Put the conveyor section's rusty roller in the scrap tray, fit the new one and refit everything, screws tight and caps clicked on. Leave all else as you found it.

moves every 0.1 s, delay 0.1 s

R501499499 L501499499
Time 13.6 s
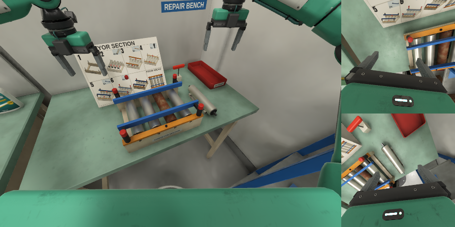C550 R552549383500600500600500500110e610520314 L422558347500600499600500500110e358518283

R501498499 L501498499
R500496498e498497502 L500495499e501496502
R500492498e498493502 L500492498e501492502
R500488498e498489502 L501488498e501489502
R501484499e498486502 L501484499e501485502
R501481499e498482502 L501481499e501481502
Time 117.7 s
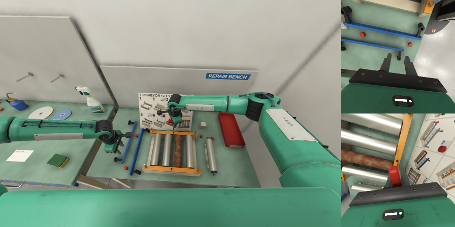C550 R506662361500600500466500594015e589582327 L425664319500600500493500400037e351562287

R501499498500500500500
hold
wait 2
R503506498
R504513497
R503514497
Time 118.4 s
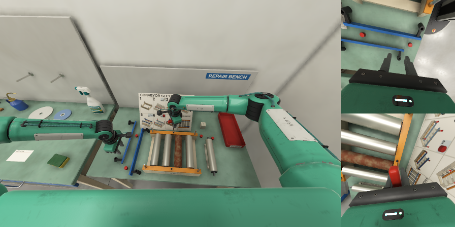C550 R506663361500600500466500594015e589582327 L425664319501600500493500400037e351562287

R501510498
R501509499
R501507499
R501504499
hold
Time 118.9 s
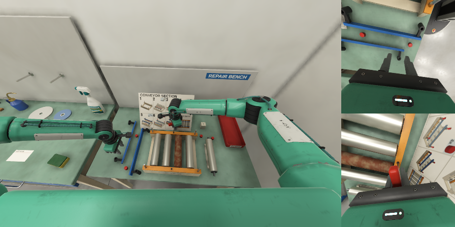C550 R507669360500600500466500594015e589586326 L425664319501600500493500400037e351562287

hold
R501500499500477500500
R500500500500454500500
R500499500500444500500
R500499500500444500500e495490504
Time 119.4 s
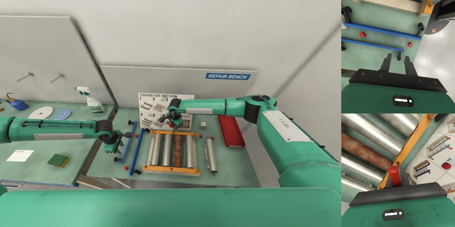C550 R506669361500600500430500572015e588585327 L425664319500600500493500400037e351562287

R500499499501443500500
R499499499501443500500
R499499499500444500500
R499500498500444500500
R500500498500444500500
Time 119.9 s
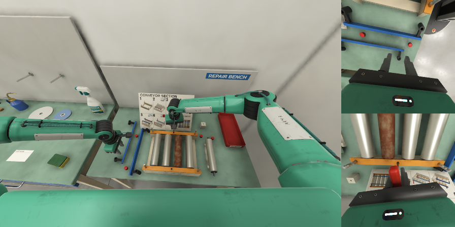C550 R505669361500600500403500476015e586580329 L425664319500600500493500400037e351562287

R500500498500443500500
R500500497500444500500e495493503
R500500497500443500500
R501500497500444500500
R501500497500444500500
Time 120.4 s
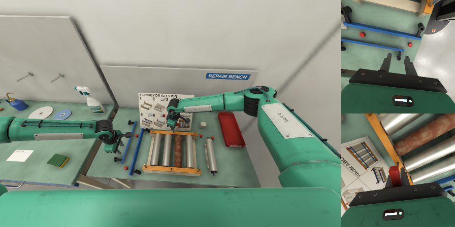C550 R505669360500600500472500404015e585576330 L425664319500600500493500400037e351562287

R501500497500444500500
R502500497500443500500
R502500497500443500500
R502500497500444500500e496494502
R502500497501444499500
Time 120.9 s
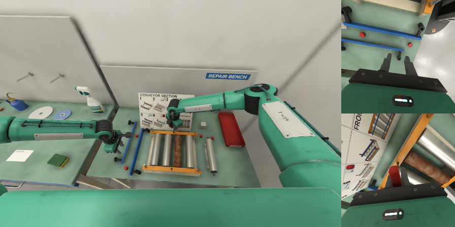C550 R505669359499600500568500427015e585574330 L425664319501600500493500400037e351562287

R503500497501444500500
R503500498500444500500
R503500498499444500500
R503500499500444499500
R503500499500444499500
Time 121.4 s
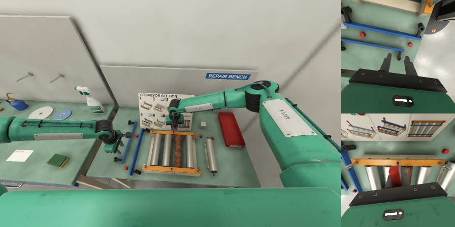C550 R506669359500600500598500521015e584571331 L425664319500600500493500400037e351562286

R503500499500444500500
R503499499500449500500e498495501
R502495499
R501491498500501499500
R500490498500530500500
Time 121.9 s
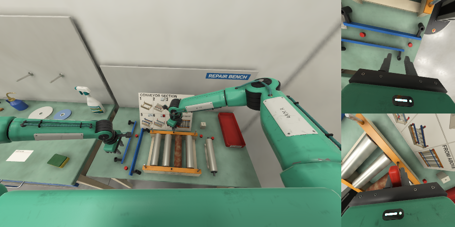C550 R507668359500600500557500582015e584569331 L425664319501600500493500400037e351562286

R499493498500550500500
R499496498499558500500
R499497499500559500500
R499497500500560500500e498503500
R499497500500559501500
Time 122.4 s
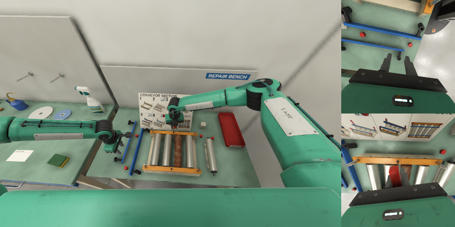C550 R506665359500600500600500503015e584569331 L425664319500600500493500400037e351562286

R499497500500559501500
R499497500500559500500
R499497501500560500500e498503500
R500497501500560500500
R501497501500560500500
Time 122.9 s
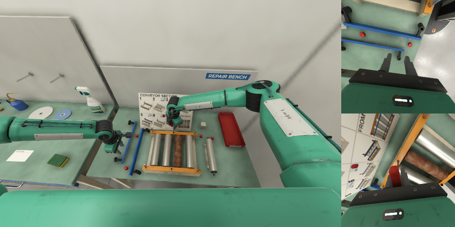C550 R505665360500600500549500413015e584571331 L425664319500600500493500400037e351562287

R501497501500560500500
R501497501500560500500
R502497501500561500500e499503500
R502497500500560500500
R502497500500559500500
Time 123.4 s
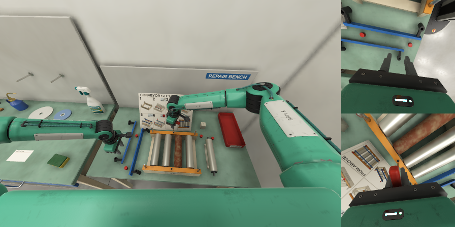C550 R505663361500600500443500418015e585573330 L425664319500600500493500400037e351562287

R502497500500559500500
R503498500500560500500
R503497499500560500500e502502499
R503497499500560500500
R502497499500559500500
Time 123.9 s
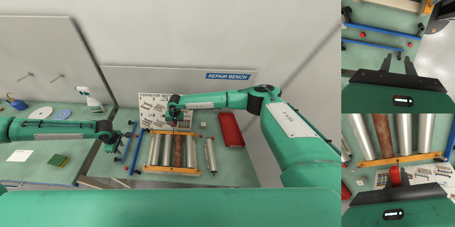C550 R506662361500600500401500513015e587575330 L425664319500600500493500400037e351562286

R502498498500560500500
R502497498500559500500
R502497497499556500500
R501498497499536500500
R501499499500513500500
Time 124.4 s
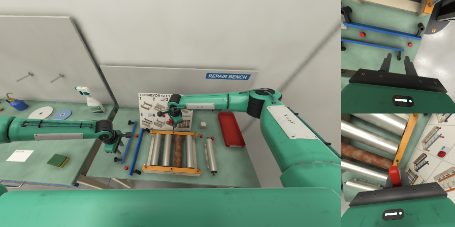C550 R506661361500600500461500592015e589578328 L425664319501600500493500400037e351562286

R501499499
hold
hold
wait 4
R503506498500501500500e499501500
R504513497
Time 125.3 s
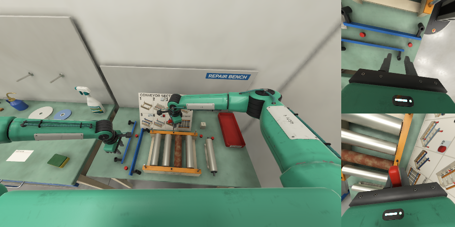C550 R506661361500600500465500594015e589578328 L425664319500600500493500400037e351562286

R504515497
R502511498
R501509499
R501507499
R501504499
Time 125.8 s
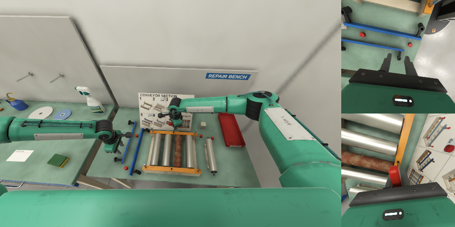C550 R507668360500600500466500594015e588581328 L425664319500600500493500400037e351562286

hold
hold
R501500500501477500500
R500500500501454500500
R500500500501445500500
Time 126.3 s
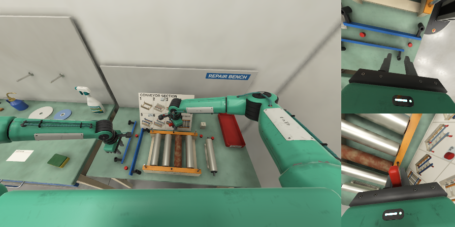C550 R507669361500600500446500584015e588581328 L425664319500600500493500400037e351562287

R500500500500444500500
R499500500500444499500e491493504
R499500499501443499500
R499500499501443500500
R500500498500444501500
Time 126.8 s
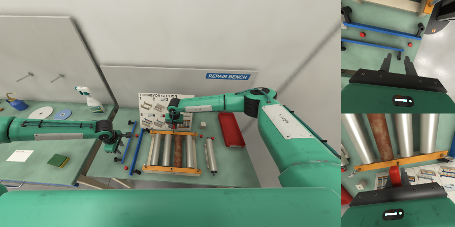C550 R506669361500600500400500496015e586578329 L425664319501600500493500400037e351562287

R500500498500444500500
R500500497500443500500e493494503
R500500497500443500500
R500500497500444500500
R501500497500444500500
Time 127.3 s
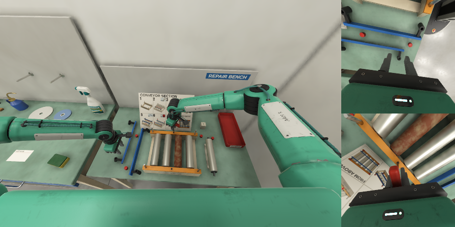C550 R505669361500600500452500412015e584575330 L425664319501600500493500400037e351562287

R501500497500444500500
R502500497501444500500
R502500497501444500500e496495502
R502500497500444499500
R503500497500444499500
